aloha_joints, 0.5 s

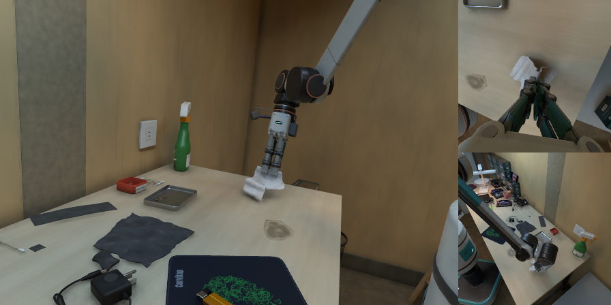R joints 10 55 139 12 101 -54, 673 -62 72, -16 23 -96, 68 -68 -28, 4. Torso joints 112. Camera -51 430 296, 88 -43 -21, -42 -90 10
[0.175, 0.956, 2.433, 0.206, 1.766, -0.939, 0.03, 0.112]

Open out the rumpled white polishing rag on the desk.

[0.128, 0.940, 2.534, 0.022, 1.586, -0.912, 0.00, 0.112]
